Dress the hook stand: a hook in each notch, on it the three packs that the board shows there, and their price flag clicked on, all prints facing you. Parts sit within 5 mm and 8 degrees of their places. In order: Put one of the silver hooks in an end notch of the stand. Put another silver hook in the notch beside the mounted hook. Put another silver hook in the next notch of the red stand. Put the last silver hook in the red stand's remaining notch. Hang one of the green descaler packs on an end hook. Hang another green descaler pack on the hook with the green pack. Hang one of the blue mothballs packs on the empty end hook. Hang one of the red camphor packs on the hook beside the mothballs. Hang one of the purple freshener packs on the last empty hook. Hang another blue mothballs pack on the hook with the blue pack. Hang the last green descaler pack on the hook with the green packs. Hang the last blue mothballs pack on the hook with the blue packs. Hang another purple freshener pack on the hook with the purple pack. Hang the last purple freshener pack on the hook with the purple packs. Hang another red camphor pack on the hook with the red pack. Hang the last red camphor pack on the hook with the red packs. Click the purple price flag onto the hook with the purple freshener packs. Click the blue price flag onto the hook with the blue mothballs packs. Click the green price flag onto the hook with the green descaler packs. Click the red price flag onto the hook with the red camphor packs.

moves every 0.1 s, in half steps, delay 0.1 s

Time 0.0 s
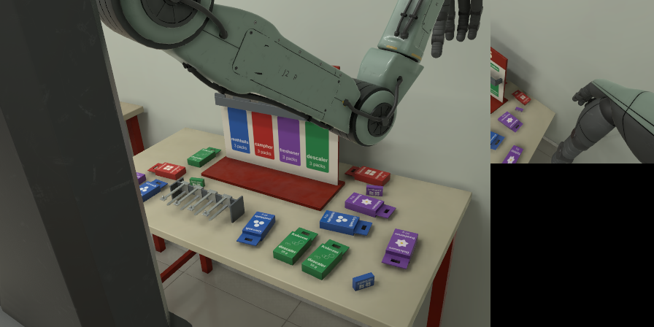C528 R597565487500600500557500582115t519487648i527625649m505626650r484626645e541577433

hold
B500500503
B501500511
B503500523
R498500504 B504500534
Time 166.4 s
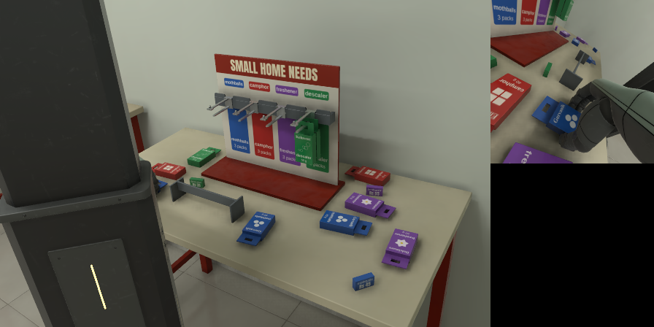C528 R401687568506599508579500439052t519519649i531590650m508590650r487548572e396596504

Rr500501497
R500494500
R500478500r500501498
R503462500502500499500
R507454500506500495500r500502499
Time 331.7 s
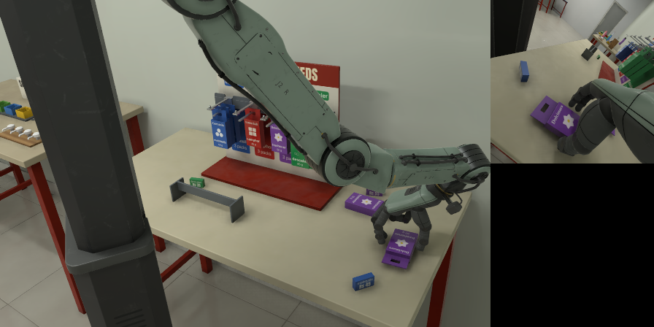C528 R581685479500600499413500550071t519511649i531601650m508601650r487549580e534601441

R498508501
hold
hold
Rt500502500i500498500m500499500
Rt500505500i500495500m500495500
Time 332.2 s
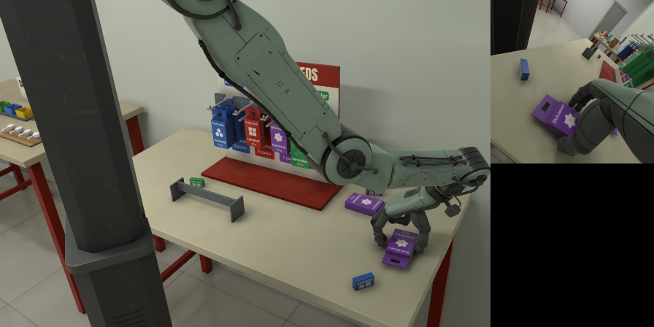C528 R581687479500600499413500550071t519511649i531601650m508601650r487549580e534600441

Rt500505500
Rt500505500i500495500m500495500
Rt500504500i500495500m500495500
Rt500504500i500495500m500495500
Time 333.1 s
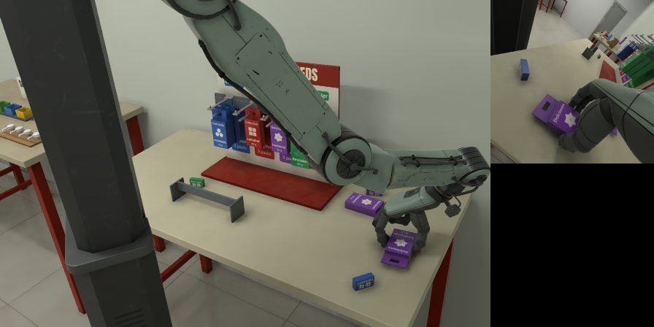C528 R581687479500600499413500550055t519518649i530592650m508592650r487549579e534600441

Rt501515498i500493499m500493498r500500496
Rt501516498i499491499m499492498r500500497
Rr500500497
Rr500501497
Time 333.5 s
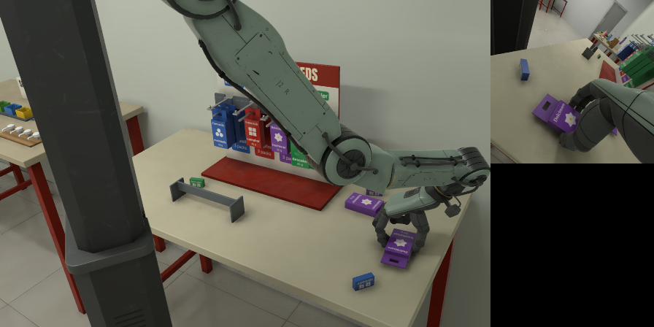C528 R581687479500600499413500550053t519520649i531591650m508591650r487549574e534600441

Rr500501497
hold
Ri500491499r500501497
hold
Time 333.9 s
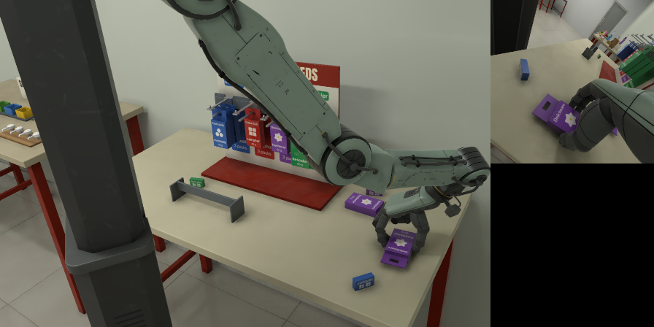C528 R581687479500600499413500550052t519519649i530591650m508591650r487550570e534600442

hold
R499484498r500501499
R499466498
R501458502502504496500
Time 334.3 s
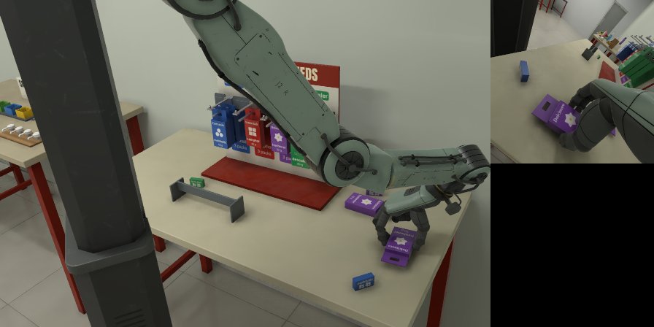C528 R581684479500600499413500549052t519519649i531591650m508591650r487551568e533601441

R502458503504508492500
R501466502505510486500
R500478503507512482500
R501488504510516480500
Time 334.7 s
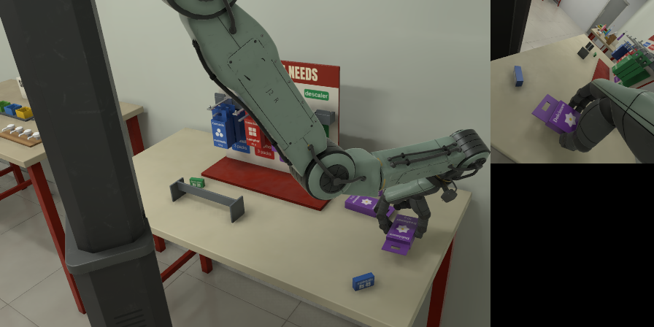C528 R582676479509600502417506555052t519519649i531591650m508591650r487551568e526606438

R502492506510520480500
R502492509511524482500
R503490510512524483500
R504488512512526486500
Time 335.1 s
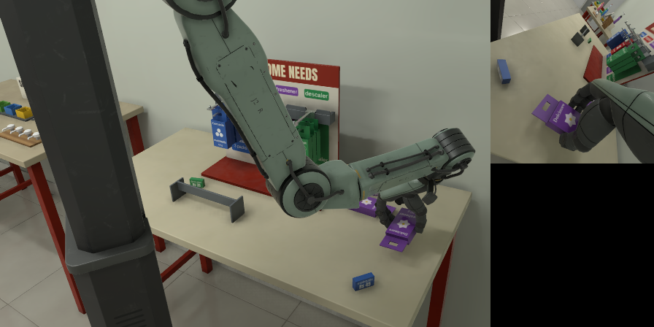C528 R583673481524597507428513569052t519519649i531591650m508591650r487551568e514611434

R504488512513526488500
R504490509514526489500
R504490509516528491500
R506488511515528494500
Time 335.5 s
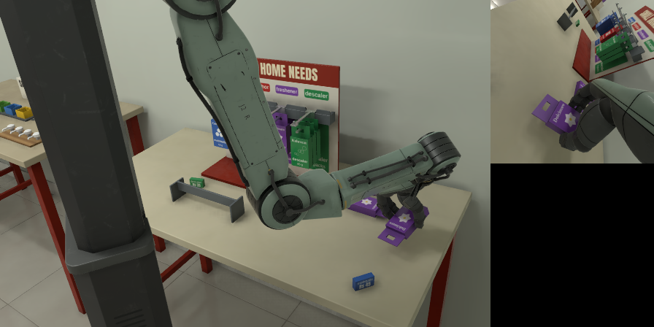C528 R585671484534593511445510583052t519519649i531591650m508591650r487551568e505614430

R506488511515526494500
R506490511516526495500
R506492511518528497500
R506490511518528497500
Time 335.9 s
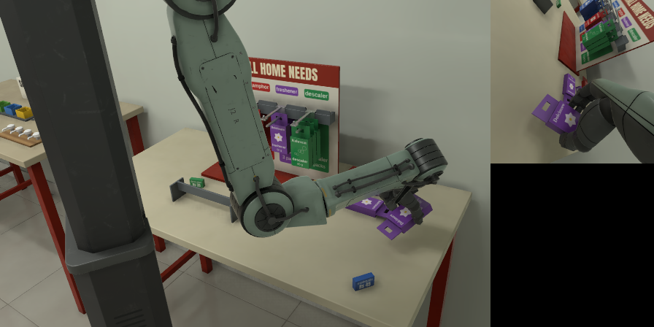C528 R586668487540591514464501593052t519519649i531591650m508591650r487551568e497616428

R503492510516526498500
R504490512517526500500
R506490511518526501500
R506490511518526501500
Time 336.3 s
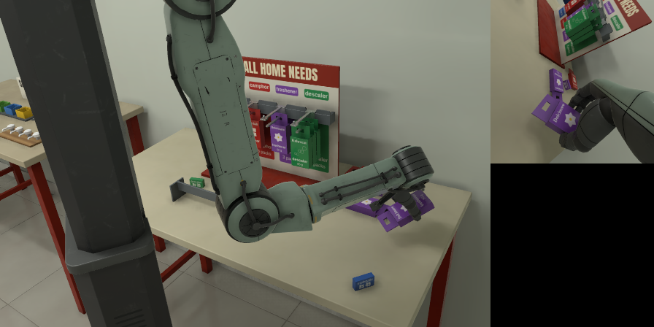C528 R587666489543589517485489598052t519519649i531591650m508591650r487551568e490617426

R506492511521526502500
R504490512521524502500
R504490512520524503500
R504490515521524504500
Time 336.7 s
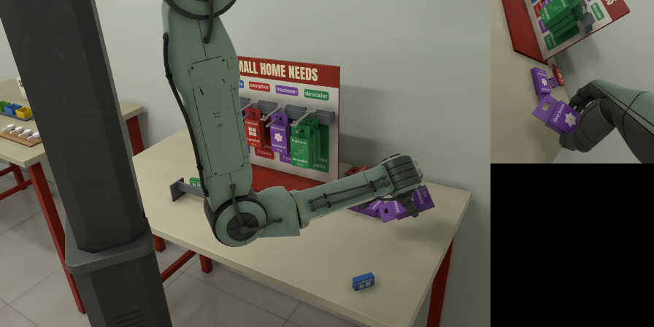C528 R589663492545586522507472596052t519519649i531591650m508591649r487551568e483617424

R499494516522524506500
R499492516522522506500
R499492516522522506500
R498492517522522506500
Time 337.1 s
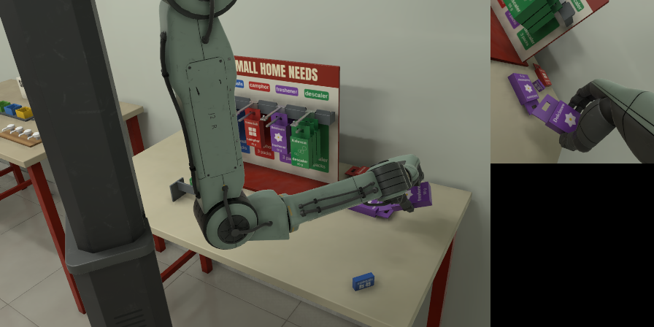C528 R589662496545585527523459588052t519519649i531591650m508591649r487551568e480617423

R498490517522520506500
R499490518523520508500
R499492518523520508500
R496492518525520506500t500516498m500493499
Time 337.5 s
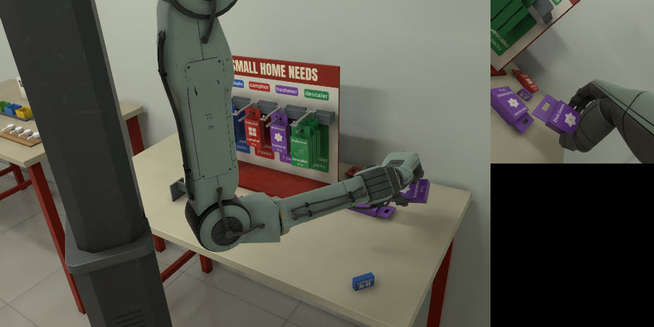C528 R589660500545582534540447575052t519519649i531591650m508591649r487551568e477617421

R493494518526518508500
R492496519524518509500
R490494517524518509500
R489492516524518509500
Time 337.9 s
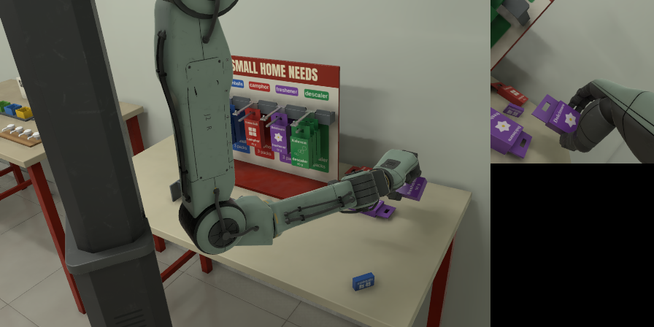C528 R587659505546578543554437557052t518519649i531590650m508591650r487551568e475617420

R488494514524516509500
R485494514524516509500
R484496512524516509500
R486494508522512509500
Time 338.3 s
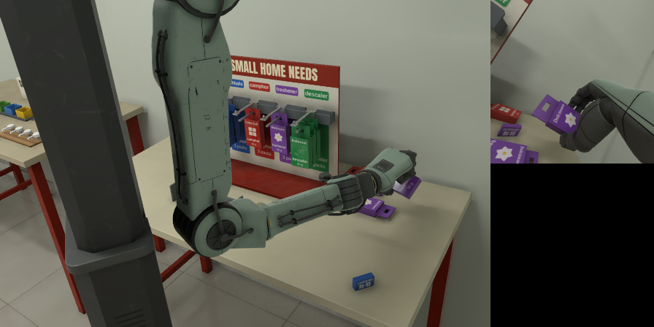C528 R585657508546572552565433536052t518519649i531590650m508591650r487551568e473617417

R489496506515510506500
R491496504514508505500
R491498504514508505500
R486496505516508505500
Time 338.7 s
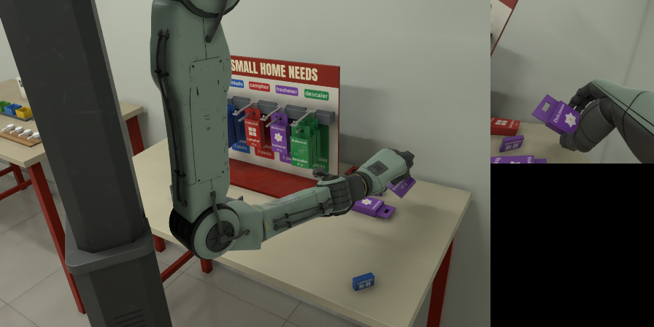C528 R582656509547568557571433522052t518519649i531590650m508591650r487551568e471617416

R479496506522512509500t502516497
R475496506526514511500
R474498509527514510500
R471498512527512510500
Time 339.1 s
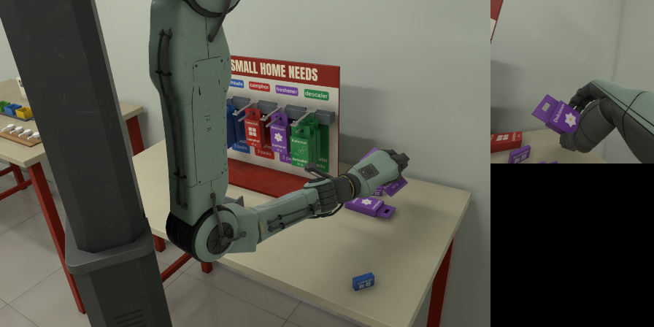C528 R578655511548561563576436504052t518519648i531590650m508591650r487551568e471616413

R467498510527512510500
R464498509527512510500
R460498510528510511500
R453500508528508511500
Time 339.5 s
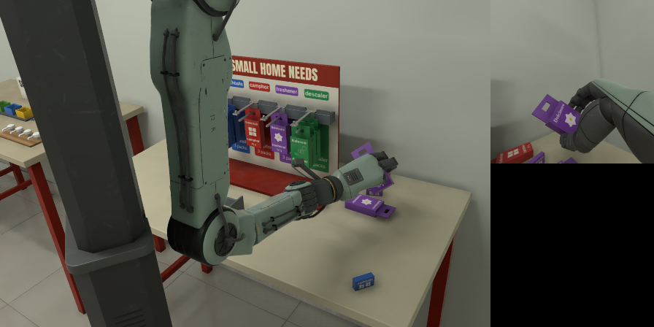C528 R570654514551550570580443483052t518519648i531590650m508591650r487551568e471616410

R446500505528508511500
R439500505527506512500
R432498506527504512500
R425496506528502511500
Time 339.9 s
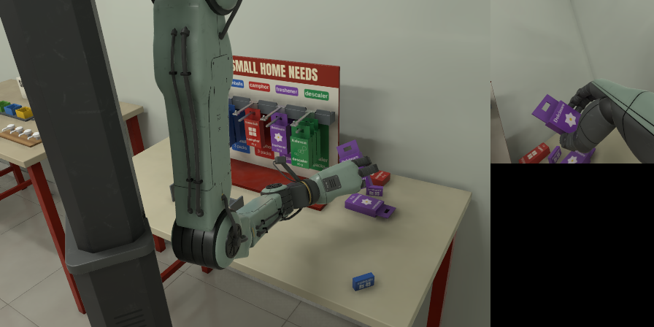C528 R557654515551538577583456466052t518519648i531590650m508591650r487551568e473616406

R420496507527500510500t503516498
R418496511526498511500
R422496519526496511500
R424498529526498511500
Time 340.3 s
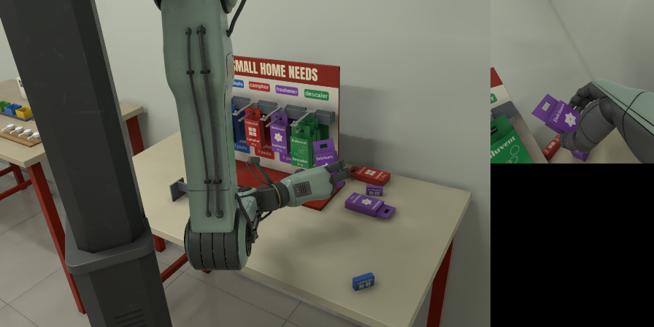C528 R539652517550525583586471458052t520519648i531590650m508591650r487551568e479615403

R426500538526500511500
R427502542524500509500
R428500544522500509500
R428498547520502510500
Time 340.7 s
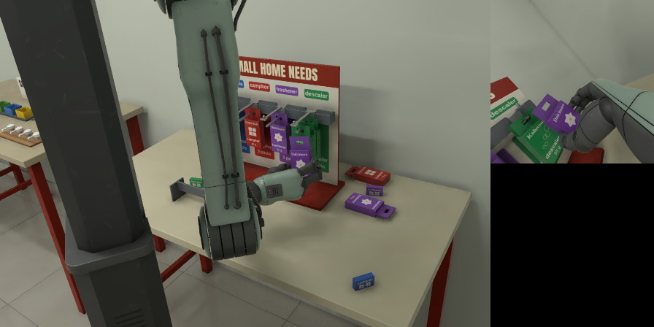C528 R523652525549512586587486452052t520519648i531590650m508591650r487551568e483617412

R425500551517504510500
R427502552515506506500
R432502553512508503500
R438502551510508503500
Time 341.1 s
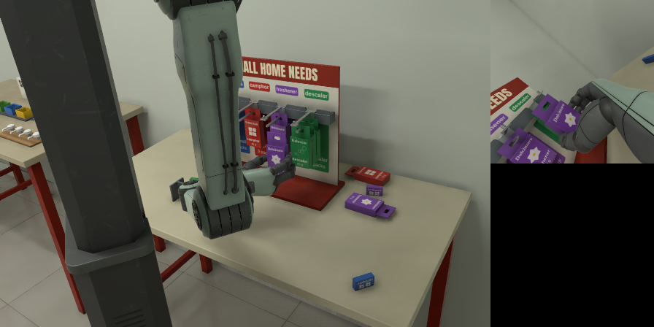C528 R507651535553503585585497447052t520519648i531590650m508591650r487551568e479617428

R447498549507508502500
R469496546504506502500
R497498542
R510500530
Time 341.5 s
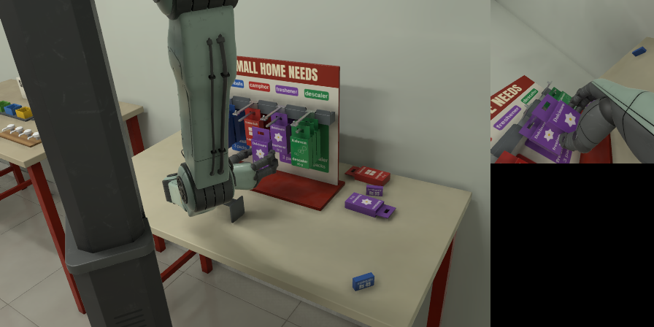C528 R498651545558499582582501442052t520519648i531590650m508591650r487551568e470614447

R507498512
hold
R500500500500500500500
hold
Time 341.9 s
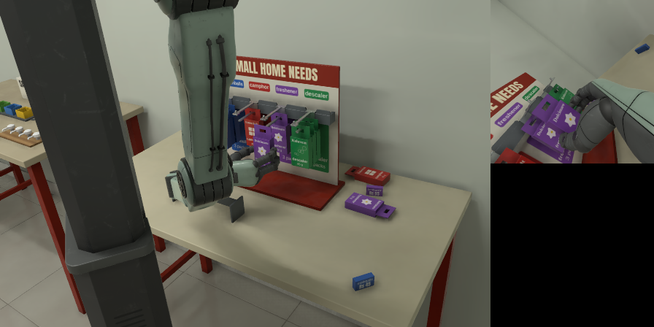C528 R499651548558499582582501442052t520519648i531590650m508591650r487551568e469613450

hold
hold
hold
Rt501516498m500493498
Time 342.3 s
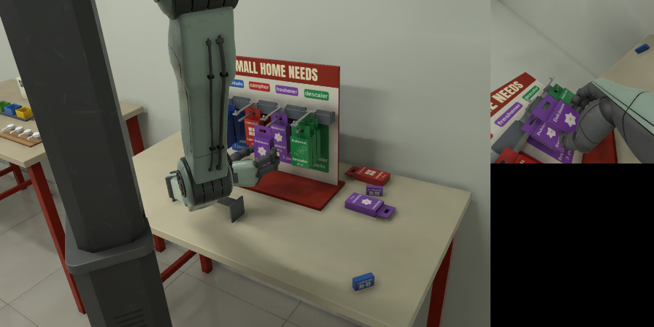C528 R499651548558499582582501442052t520519648i531590650m508591650r487551568e469613450

hold
hold
R500498503
R500498507
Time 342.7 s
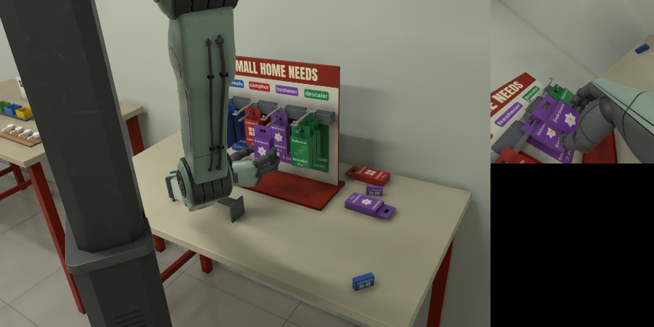C528 R499651548558499582582501442052t519519648i531590650m508591650r487551568e469613450

R502498509
R503496510
R503496510
R503498510
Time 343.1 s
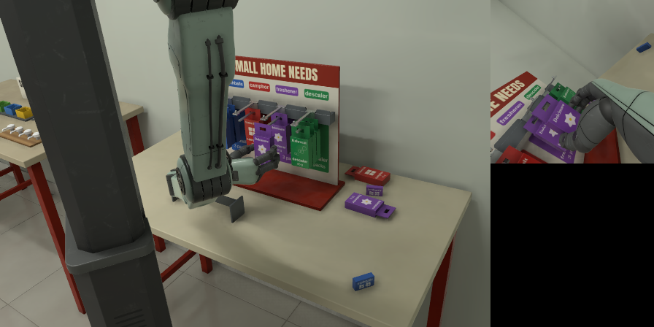C528 R500650550558499582582501442052t519519648i531590650m508591650r487551568e469612452

R504498509
R504498509
R504498509
R504498509
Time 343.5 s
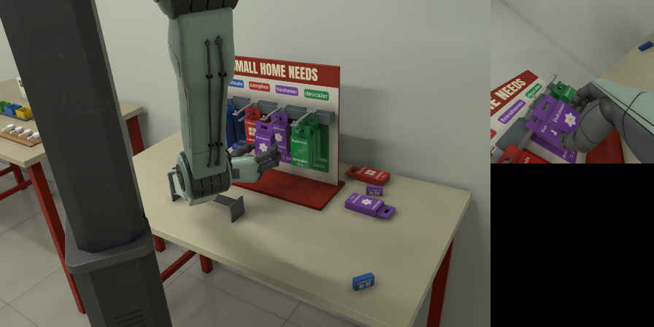C528 R501650552558499582582501442052t519519648i531590650m508591650r487551568e469612454

R504500509497500500500
R506500508
R507500510500500500500
R507500510
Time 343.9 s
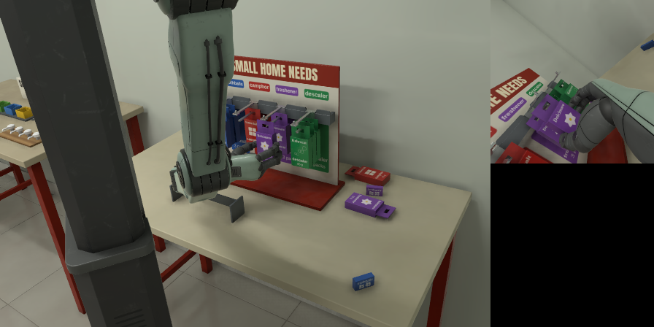C528 R502650554558500582582500442052t519519648i531590650m508591650r487551568e469611456

R506498508
R506498508
R506498508
R506498508
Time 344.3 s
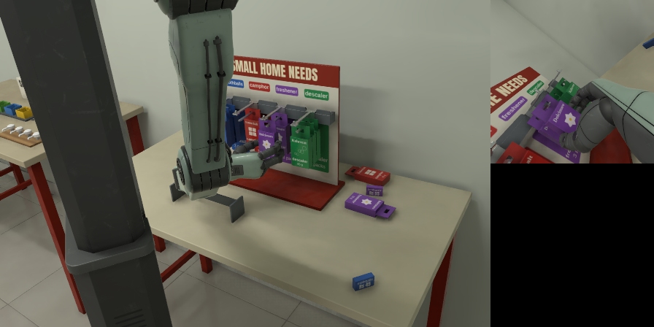C528 R503650557558500582582500442052t519519648i531590650m508591650r487551568e469610458

R506500508
R506500508
R506500511
R506500511
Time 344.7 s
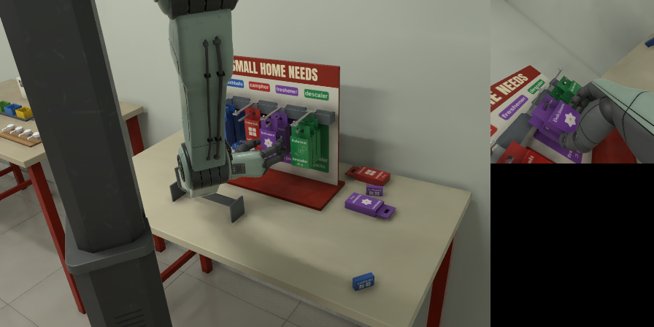C528 R505650558558500582582500442052t519519648i531590650m508591650r487551568e469610460

R506498508
R506500508
R506500508
R506500508
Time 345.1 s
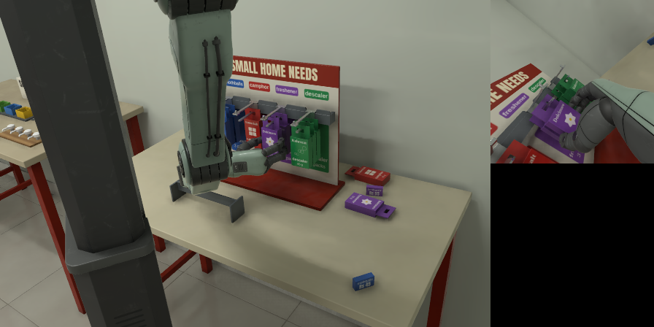C528 R506650561558500582582500442052t519519648i531590650m508591650r487551568e469609462

R507500510
R507500510
R507500510
R506498508
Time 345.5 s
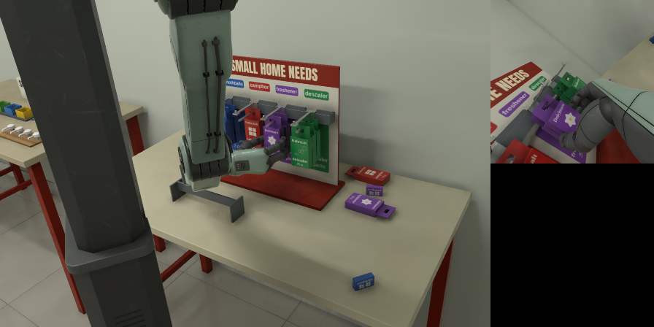C528 R508650563558500582582500442052t519519648i531590650m508591650r487551568e469608465

R506500508
R504502505
R501504502
hold
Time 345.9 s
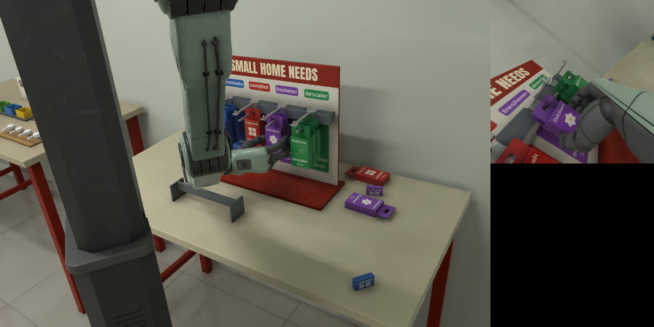C528 R509650564558500582582500442052t519519648i531590650m508591650r487551568e469607467

hold
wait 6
Rt500510499i499495499m500496499
Rt500502500i500499500m500499500
Rt500499500i500501500m500501500
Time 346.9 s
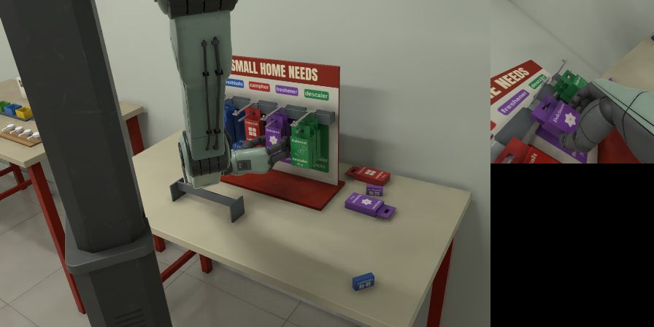C528 R509651564558500582582500442053t519519648i531590650m508591650r487551568e469606467

hold
Rt501500500i500501500m500501500
Rt501499500i500501500m500501500
Rt501496500i500504500m500504500
Rt500494500i500507500m500506500r500498505
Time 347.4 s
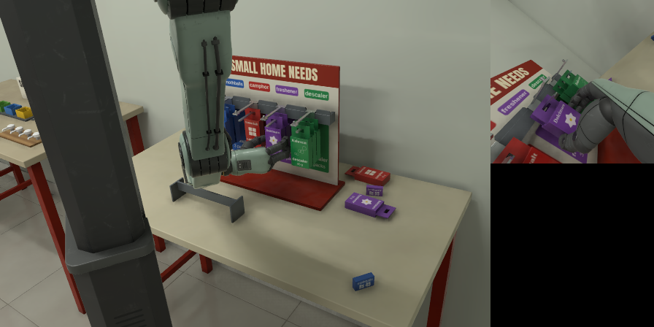C528 R509651564558500582582500442057t519516649i531593650m508593650r487551568e469606467

Rt500497500r500499506
Ri500503500r500499506
Rt500501500r500499506
Rr500498505
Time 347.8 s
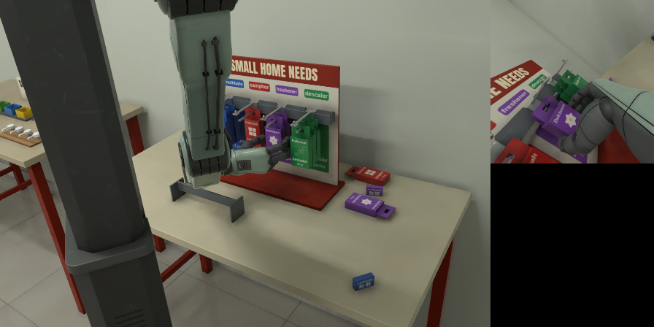C528 R509651564558500582582500442067t519513649i531599650m508599650r487550575e469606467

Rr500499504
hold
hold
R489500486t500499500i500501500m500501500
R476500468
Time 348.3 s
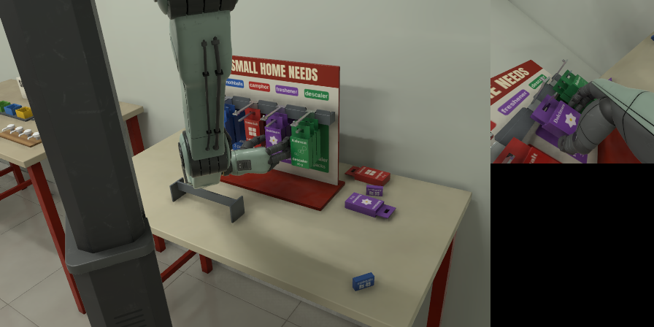C528 R509651564558500582582500442067t519513649i531599650m508599650r487548579e469606467

R467502450
R468504437502496499500
R482506436500490497500
R504508442501484494500
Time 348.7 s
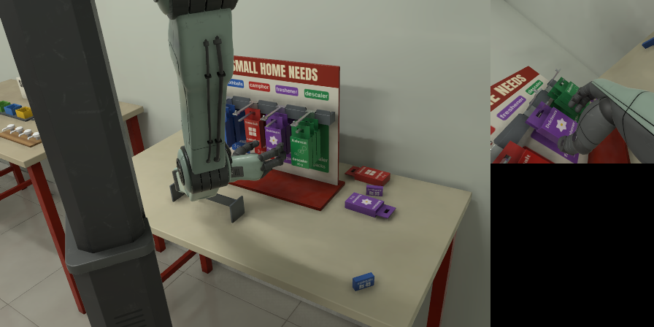C528 R502651554557500582582501443068t519512649i531600650m508599650r487548579e469611455

R525508449500478493500
R538508454496474491500
R542510456493472488500
R543512458490474487500
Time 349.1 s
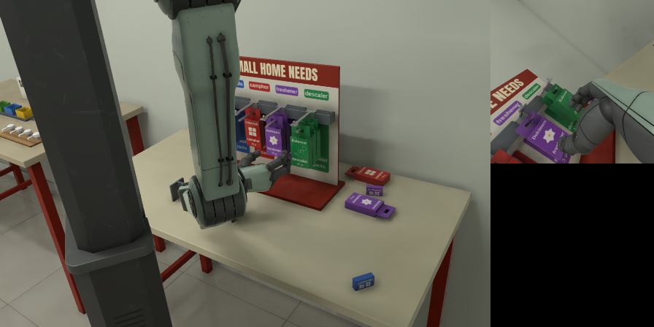C528 R506653543543499590590496457068t519512649i531600650m508599650r487548579e477617434

R546514461488476487500
R549514466485478486500
R548512471483482488500
R546510478482486489500
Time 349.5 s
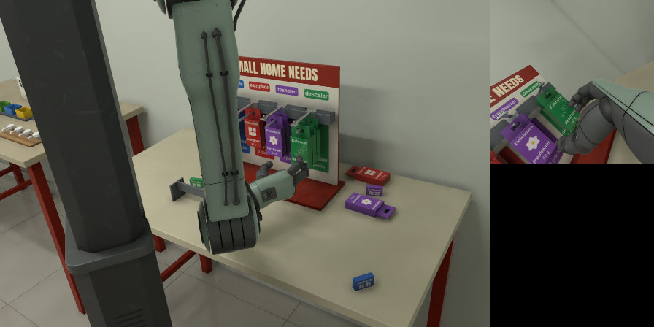C528 R515656535525505597596483476068t519512649i531600650m508599650r487548579e482617414

R545512484479488488500
R544514489479490488500
R545512496477490490500
R544510502477490490500
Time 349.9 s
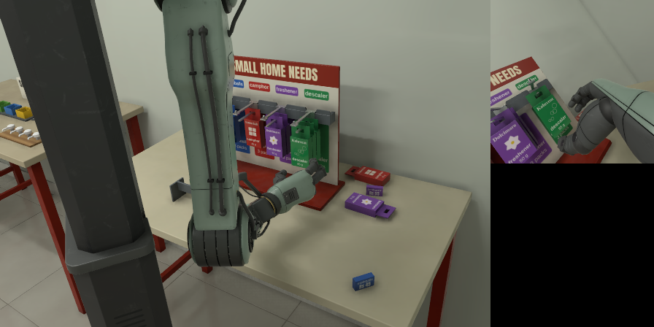C528 R524659531516519597595472490068t519512649i531600650m508599650r487548579e479616405

R544512505477492490500
R543514508476492491500
R544512509474490492500
R544508509471490492500
